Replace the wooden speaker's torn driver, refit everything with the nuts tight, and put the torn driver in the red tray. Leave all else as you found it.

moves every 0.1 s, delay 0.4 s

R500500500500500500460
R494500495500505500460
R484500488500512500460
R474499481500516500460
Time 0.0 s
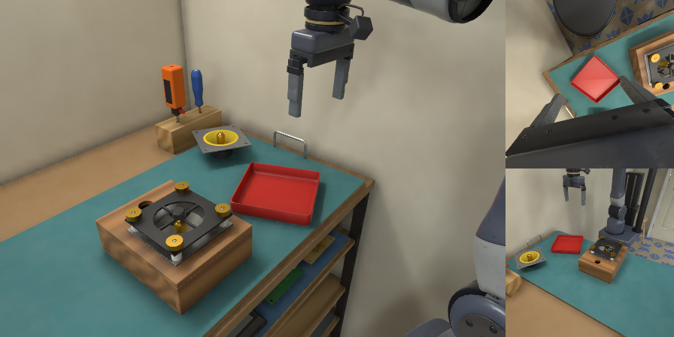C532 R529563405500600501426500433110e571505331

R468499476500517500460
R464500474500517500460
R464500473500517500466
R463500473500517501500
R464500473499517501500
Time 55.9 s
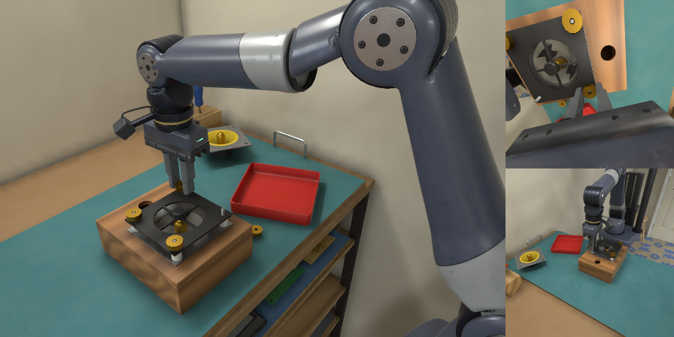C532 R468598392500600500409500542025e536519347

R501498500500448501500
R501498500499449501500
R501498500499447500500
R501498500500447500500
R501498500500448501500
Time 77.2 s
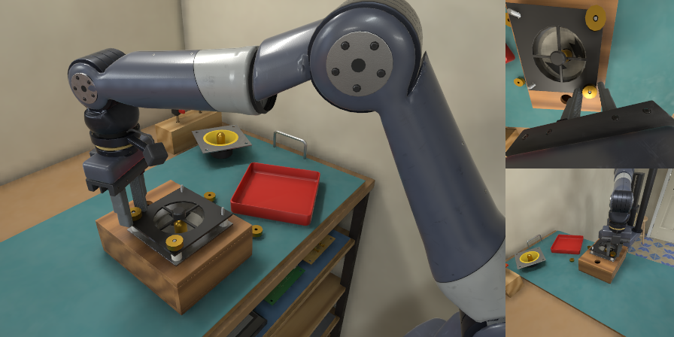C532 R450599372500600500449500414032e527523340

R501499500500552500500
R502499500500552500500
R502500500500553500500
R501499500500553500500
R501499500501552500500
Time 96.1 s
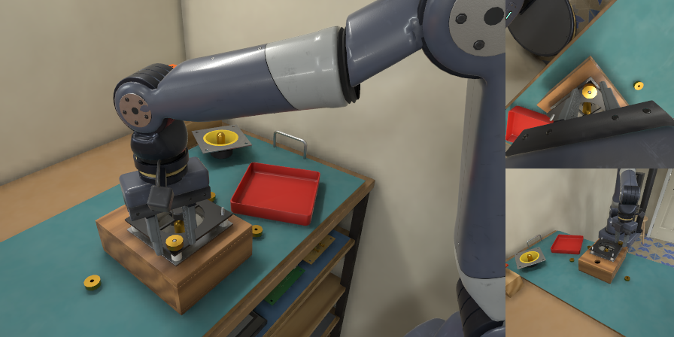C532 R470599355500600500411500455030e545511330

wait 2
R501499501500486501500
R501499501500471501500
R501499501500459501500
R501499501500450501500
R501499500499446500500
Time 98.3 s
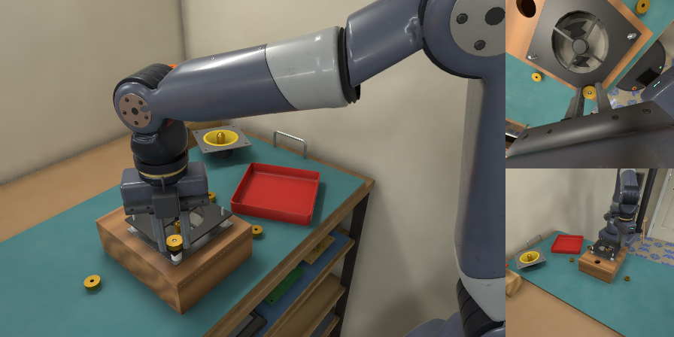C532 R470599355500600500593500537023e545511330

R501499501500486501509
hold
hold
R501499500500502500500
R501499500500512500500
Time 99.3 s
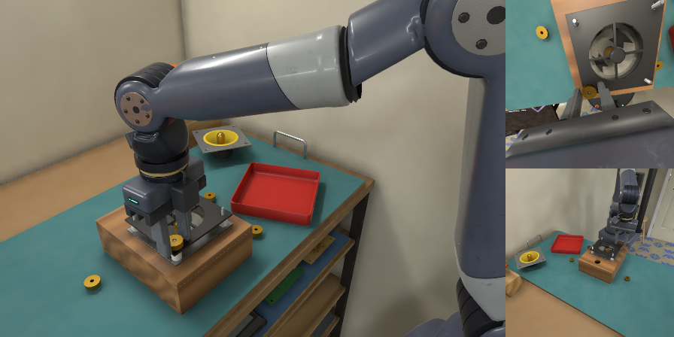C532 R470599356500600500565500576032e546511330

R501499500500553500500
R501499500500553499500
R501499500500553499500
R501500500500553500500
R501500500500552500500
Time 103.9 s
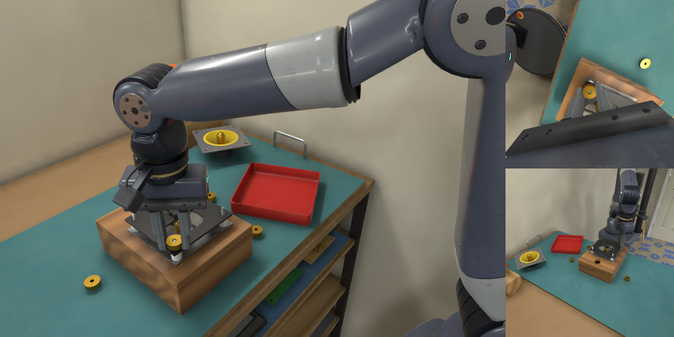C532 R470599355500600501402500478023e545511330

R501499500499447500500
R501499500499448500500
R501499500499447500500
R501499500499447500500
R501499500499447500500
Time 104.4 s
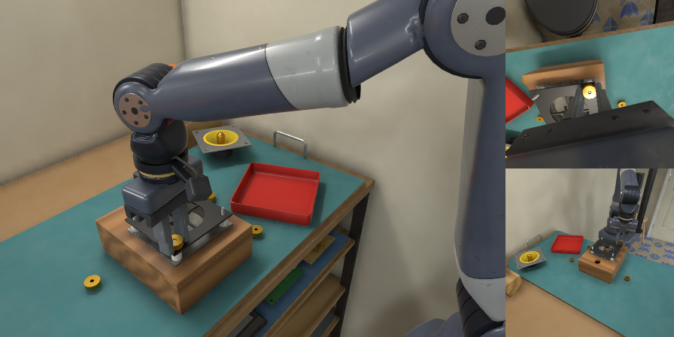C532 R470599355500600501464501407023e545511330

R501499500499449500500
R501499500499448500500
R501499500499448500500
R501499500499447500500
R501499500499448500500
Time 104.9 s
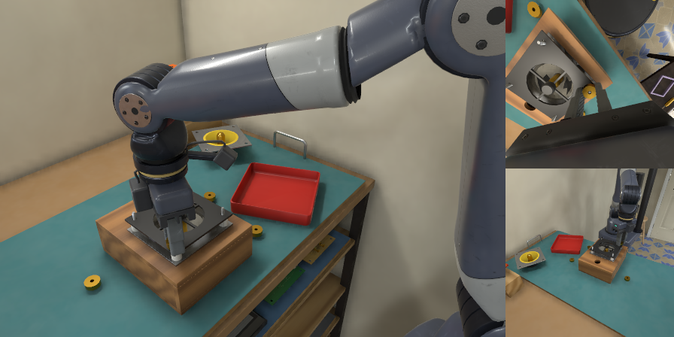C532 R470599355500600501558501418023e545511330

R501499501499447500500
R501499501499448500500
R501499501500447500500
R501499500500448500500
R501499500500450500500
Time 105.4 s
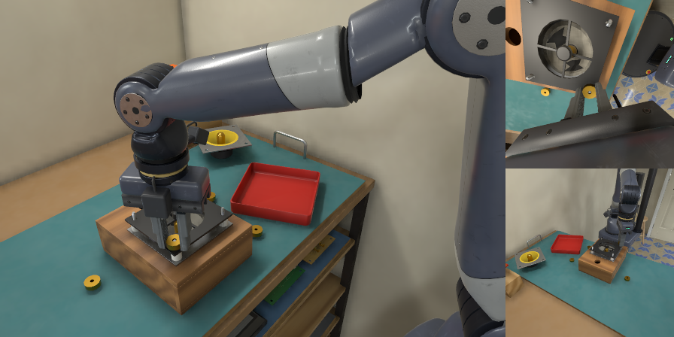C532 R470599355500600500600500502023e546511330

R501499500500461500500
R501499501500474500515
R501499501500486500509
hold
hold
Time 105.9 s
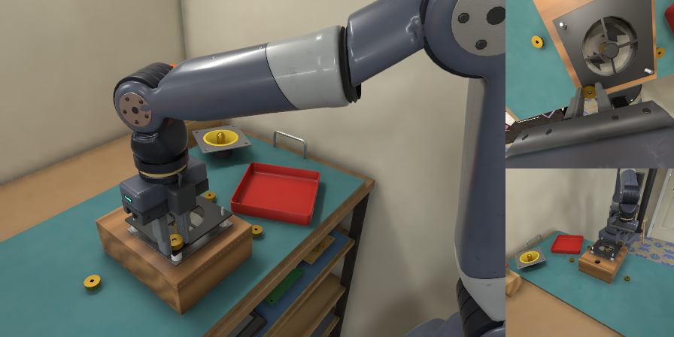C532 R470599355500600500560500580023e545511330

R501499500500502500500
R501499500500513500500
R501500500500526500500
R501500500500539500500
R501499500500548500500
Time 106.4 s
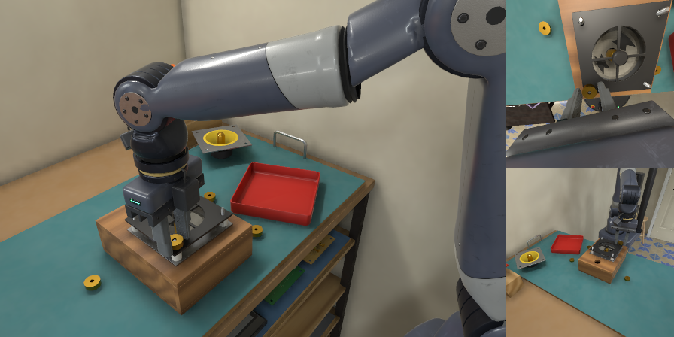C532 R470599356500600500550499586032e545511330

R501499500500552500500
R501499500500552500500
R501500500500553500500
R501500500500552500500
R501499500500553500500
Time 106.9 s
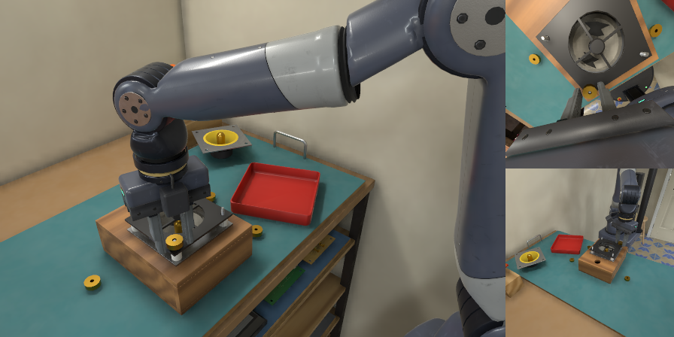C532 R470599355500600500598500521032e545511330

R501499500500552500500
R502499501500552500500
R502500501500552499500
R501500500500552499500
R500499500501552500500
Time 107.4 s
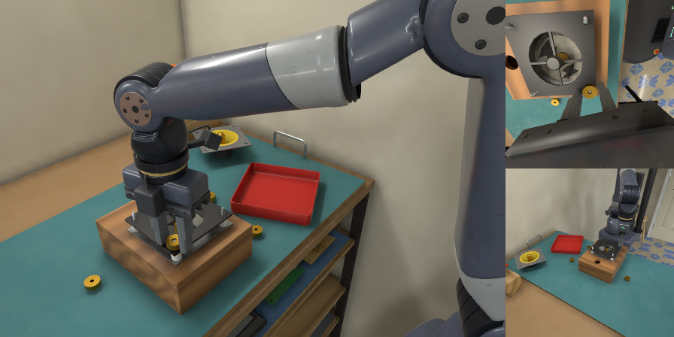C532 R470599355500600500579500438032e546511330

R501499500501553500500
R501499500500552500500
R501500500500552500500
R501499500500553500500
R501499500500553500500
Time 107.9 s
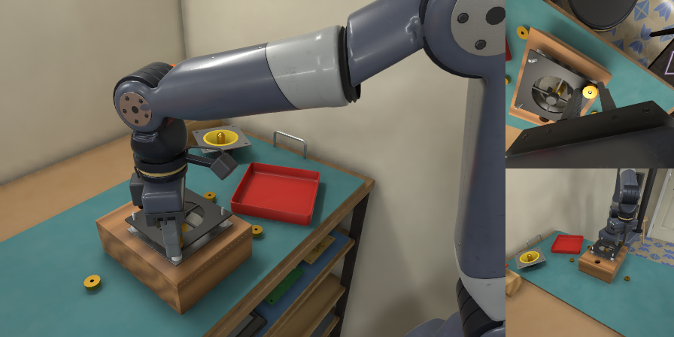C532 R470599355500600500492500400032e546511330

R501499500500552500500
R501500500500552500500
R501500500500553500500
R501499501500552500500
R501499501500552500500
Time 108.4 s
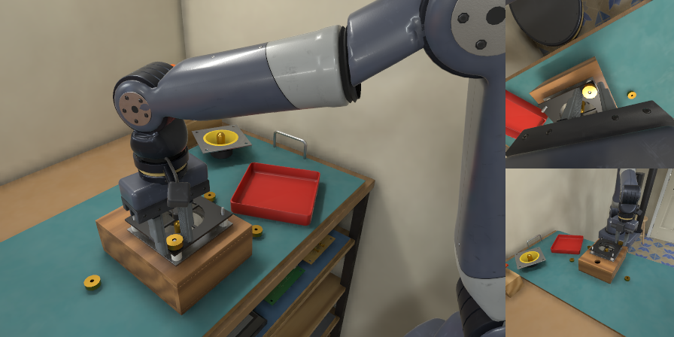C532 R470599355500600500413500451032e545511330

R501499500500552500500
R501500500501552500500
R501500500501552500500
R501499500500548500500
R501499500500531500500
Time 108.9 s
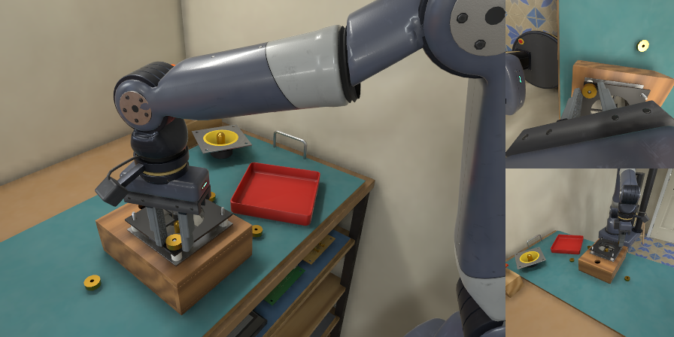C532 R470599355500600500416500554032e545511330

hold
R501500500500502500500
hold
hold
R501499500500508500500
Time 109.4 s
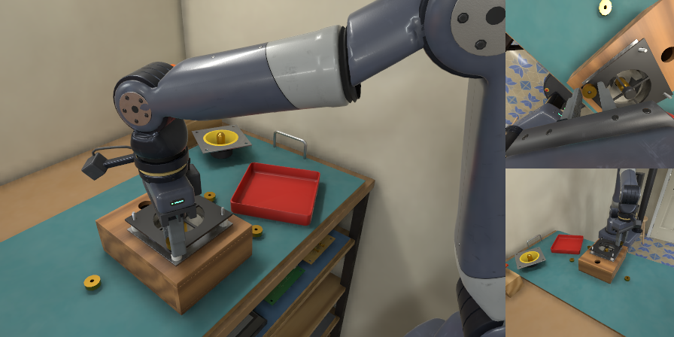C532 R470599355500600500458500591032e545511330

R501499500500516500468
R501499500500512500500
R501499501500505500500
hold
hold
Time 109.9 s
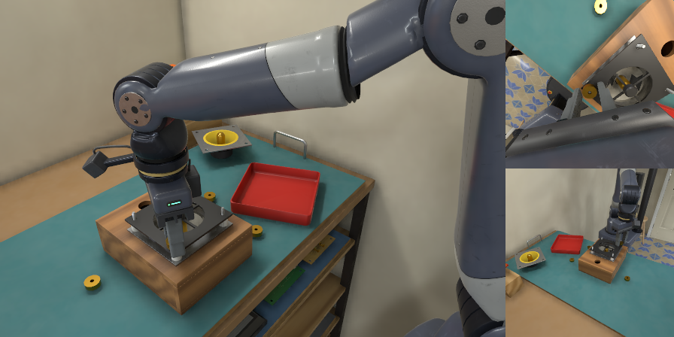C532 R470599355500600500469500595031e545511330

hold
R501499500500487501500
R501499500500473501500
R501499500500461500500
R501499500500452500500
R501499500500448500500
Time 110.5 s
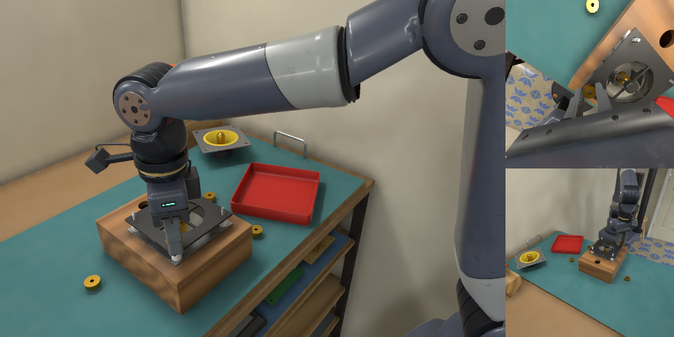C532 R470599355500600500472500596023e545511330

R501499500500448500500
R501499500499448500500
R501499500499448500500
R501499500499448500500
R501499500500448501500
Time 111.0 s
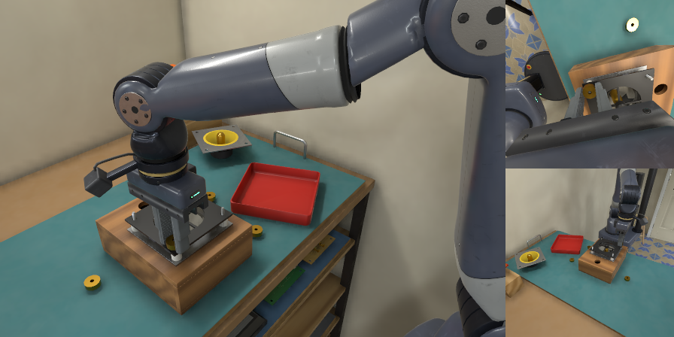C532 R470599355500600500406500535023e545511330

R501499500500448501500
R501499500499447500500
R501499500499447500500
R501499500499449500500
R501499500499448500500
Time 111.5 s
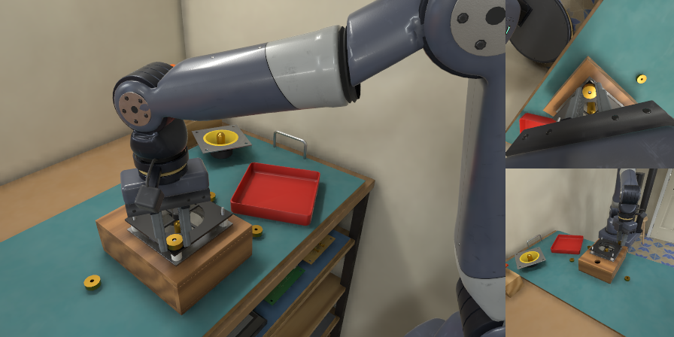C532 R470599355500600501413500451023e546511330

R501499500499448501500
R501499500499448501500
R501499500499448500500
R501499500500448500500
R501499500500448500500
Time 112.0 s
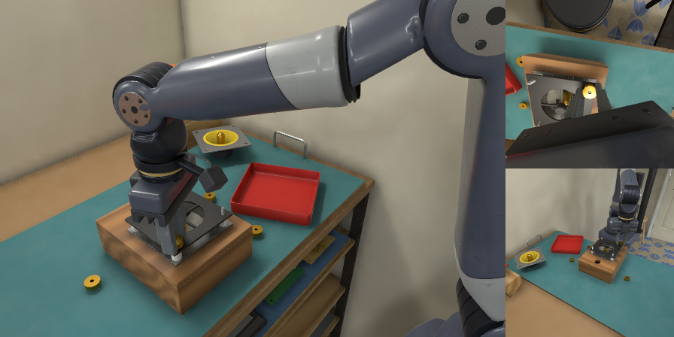C532 R470599355500600500493500400023e546511330

R501499500499447500500
R501499500499447500500
R501499500500447500500
R501499500500448500500
R501499500500447500500
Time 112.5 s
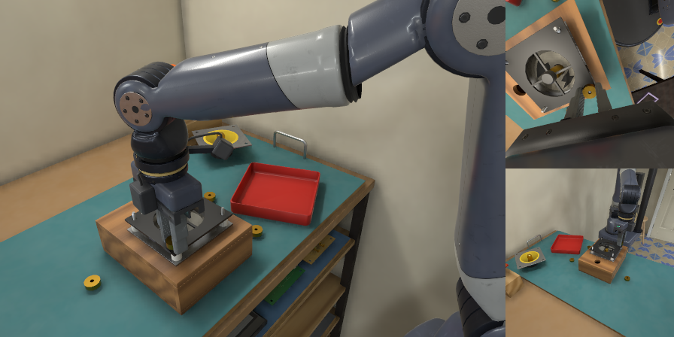C532 R470599355500600500579500438023e546511330

R501499500500448500500
R501499500499448500500
R501499500499449500500
R501499500499460501500
R501499500500472501515
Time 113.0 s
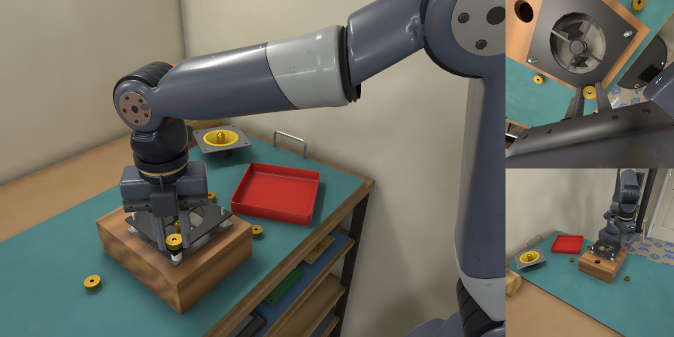C532 R470598355500600500595500531023e545511330

R501499500500487500509
R501499500499496500500
hold
R501500501500502501500
R501500500500513500500
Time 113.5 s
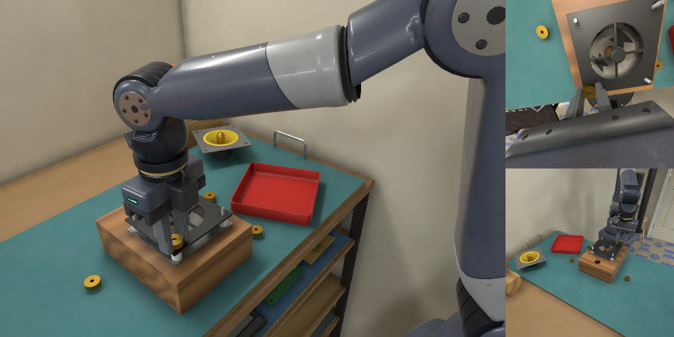C532 R470598355500600501550499586032e545511330

R502499500500526500500
R501499500500539500500
R501499500500548500500
R501500500500552500500
R501500501500553500500
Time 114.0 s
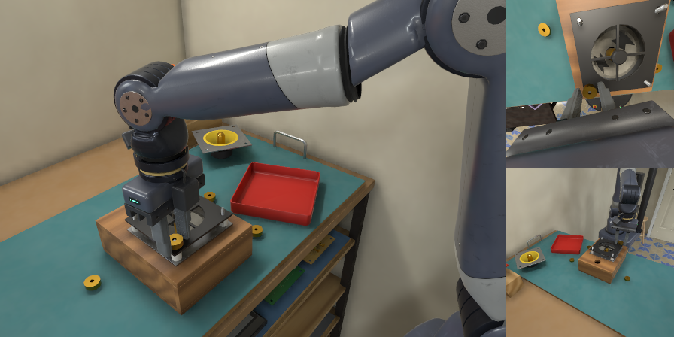C532 R470598355500600500560500580032e546511330

R501499501500552500500
R501499500500552499500
R501499500500552499500
R501500500501552500500
R501500500501553500500
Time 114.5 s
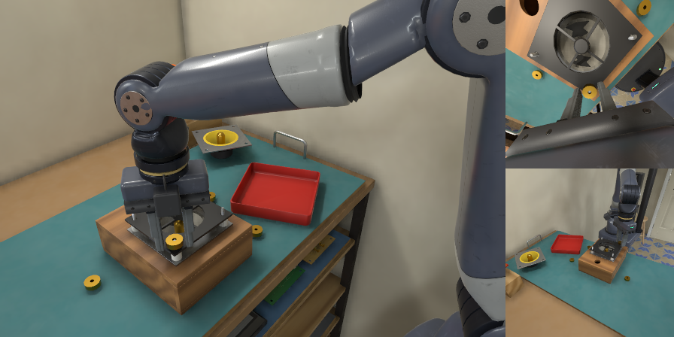C532 R470598355500600500600500502032e546511330

R501499500500553500500
R501499500500553500500
R501499500500553500500
R501500500500552500500
R501500501500553500500
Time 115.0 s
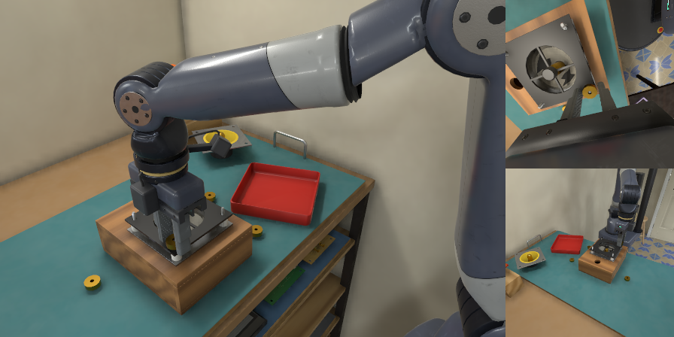C532 R470598355500600500558500418032e546511330

R501499501500553500500
R501499500500552500500
R501499500500552500500
R501500500500553500500
R501500500500552500500
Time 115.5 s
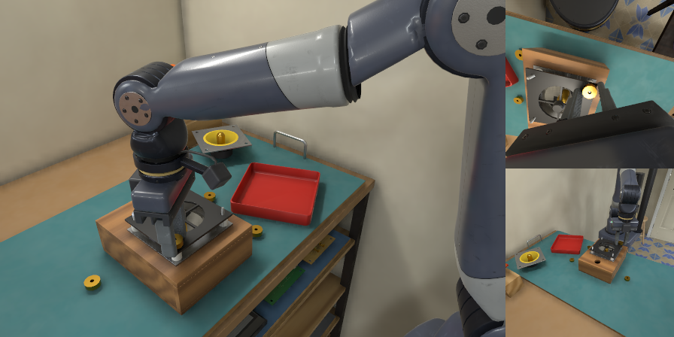C532 R470599356500600500463500407032e545511330

R502499500500552500500
R501499500500552500500
R501499500500552500500
R501500500500553500500
R501499500501550500500
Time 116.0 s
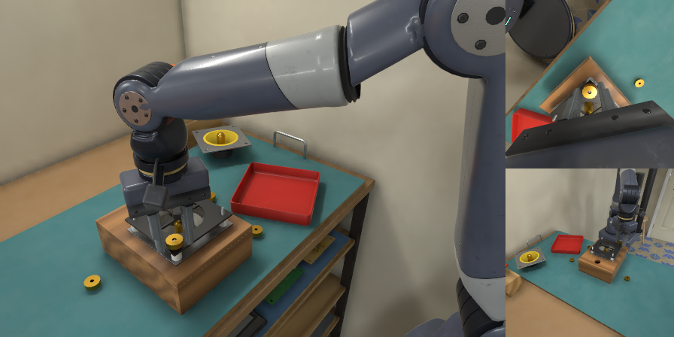C532 R470599355500600500402500479032e546511330

R501499501501539500500
R501499500500526500500
R501500500500514500500
hold
hold
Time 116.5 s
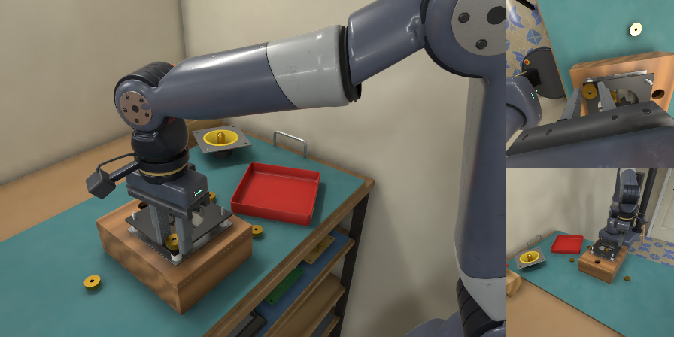C532 R470598355500600500425500567032e546511330

hold
R501499500500500500468
hold
hold
hold
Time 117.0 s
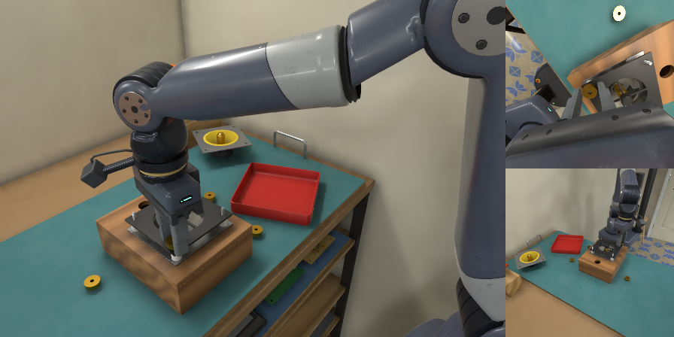C532 R470599355500600500439500579032e545511330

hold
hold
R502499500499487500500
R502499500499472500500
R502499500499460500500
R502499500499451500500
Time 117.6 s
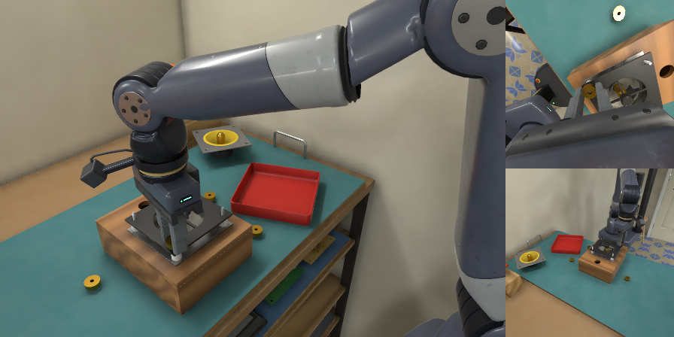C532 R470598355500600500439500579025e545511330

R502499500499448500500
R501499500500447500500
R501499500500447500500
R501499500499446500500
R501499500499447500500
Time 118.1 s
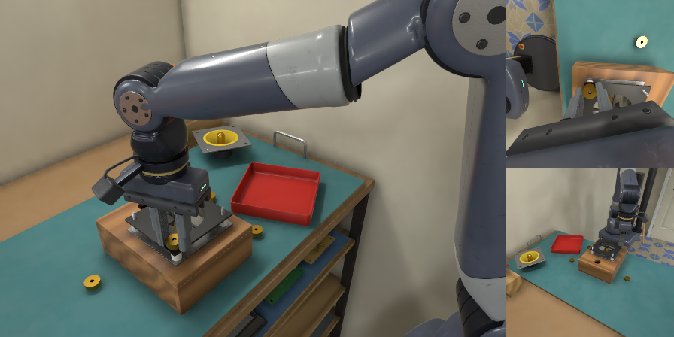C532 R470598355500600500401500515025e546511330

R501498500500446500500
R501498500500445501500
R501498500500446501500
R501498500499447500500
R501498500499446500500
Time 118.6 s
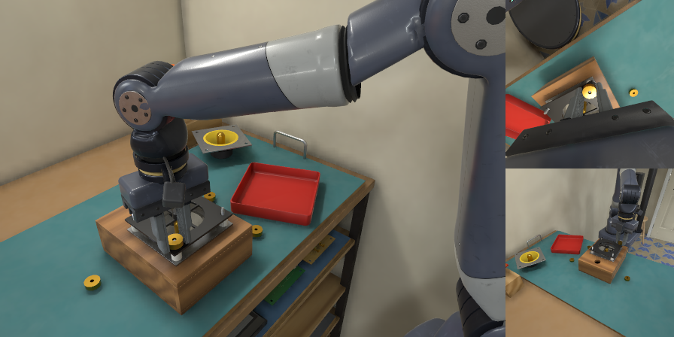C532 R470598355500600500434500425025e545511330

R501498500499447501500
R501498500499446501500
R501498500499446500500
R501498500500446500500
R501498500500446500500
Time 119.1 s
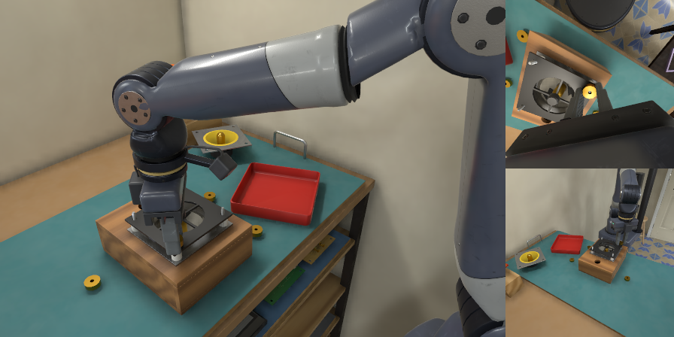C532 R470598355500600500528500404025e546511330

R501497500499447500500
R501497500499446500500
R501497500499446500500
R501497500500446500500
R501497500500449501500
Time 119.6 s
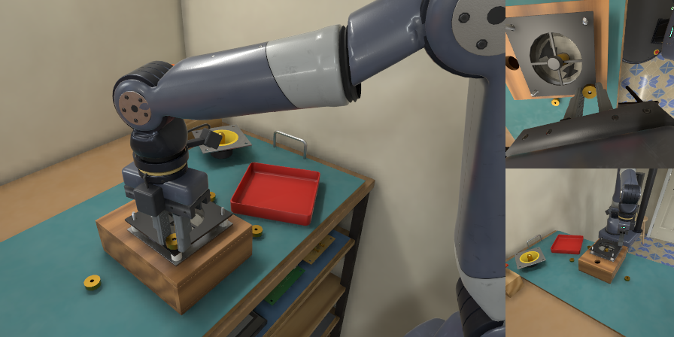C532 R470598355500600500596500472025e546511330

R502497500499460500500
R502500500499472500500
R501500500500486500500
hold
hold
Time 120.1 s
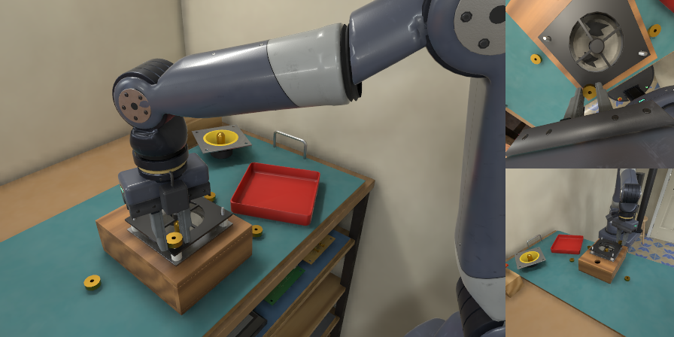C532 R470597355500600500580500560025e546511330

hold
R500486500500508500500
R495473500500516500500
R477475497500519500500
R458487495500519500500
R448496495500519500500
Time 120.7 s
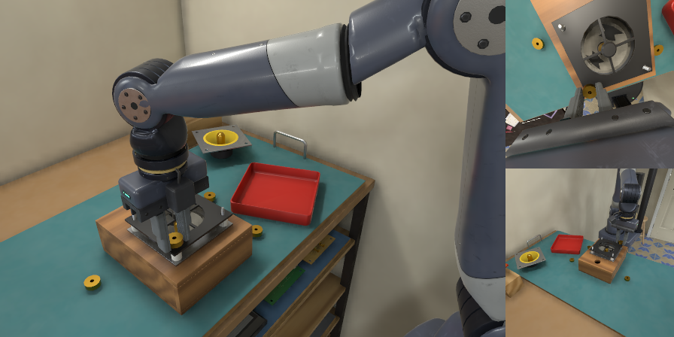C532 R470597355500600500573500569025e546510330

R447499495500520500500
R448501494500520500500
R448505494500519501500
R454516495500519501500
R461529496500519501500
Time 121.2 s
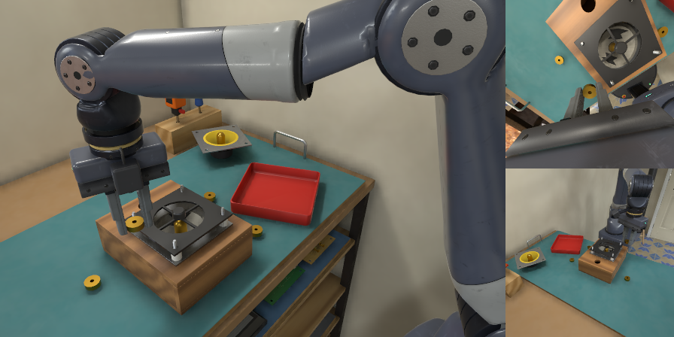C532 R451588354501600500592499539025e529519332

R471540497500519501500
R482547498500519501500
R491550499500520501500
R497548500500520500500
R501536500500519500500
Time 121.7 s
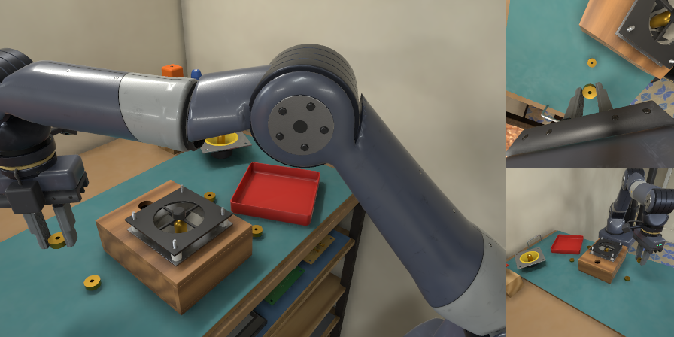C532 R426598351501600500600499503025e508538333

R502523500501518500500
R502510500501511501500
R501504500500503501515
hold
hold
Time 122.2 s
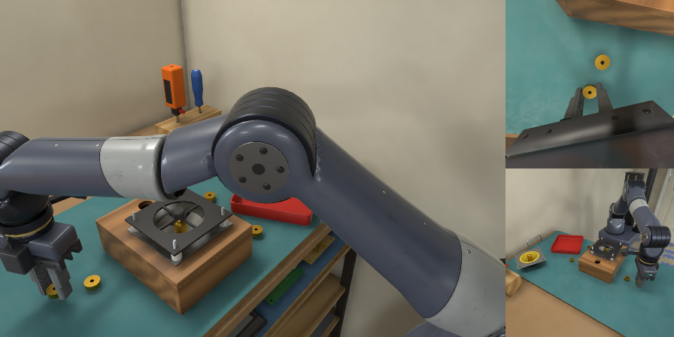C532 R422622350501600500594499467025e503545334

R501499500500500500500
hold
hold
R501483500500508500497
R502467500500515500500
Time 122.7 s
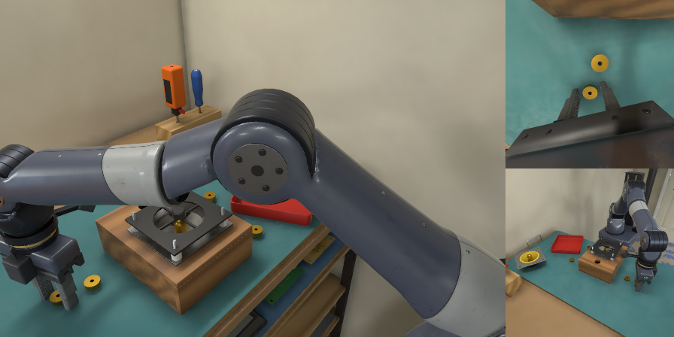C532 R422624351500600500592500461039e503545334

R504455501500518500500
R507453503500518500500
R512450506500518500500
R519452509500518500500
R528462513500518500500
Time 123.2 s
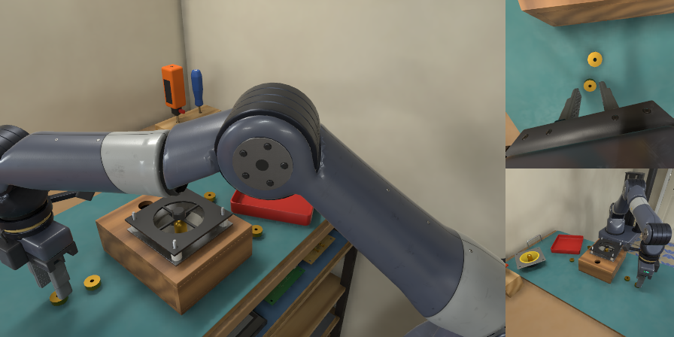C532 R423612351500600500584500445037e505542334

R537472518500518499500
R542485521500518499500
R545495522500518500500
R546499523500518500500
R546499523500518500500
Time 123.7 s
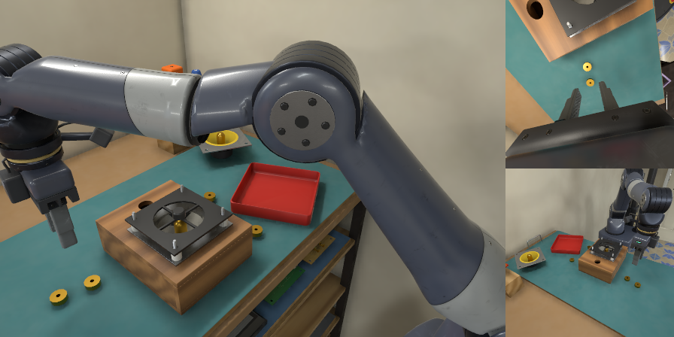C532 R435591357500600500560500420037e517529335

R545499522500518500500
R542498520500518499500
R533499516500518499500
R522499511500516500500
R512499506500510500500
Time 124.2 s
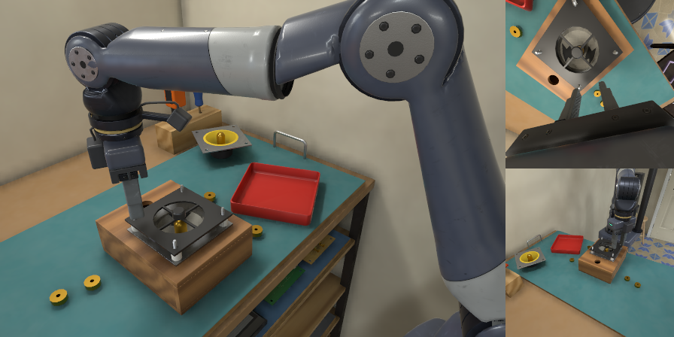C532 R461590370499600500527500404037e536516337

R504499502
hold
hold
hold
R501507500
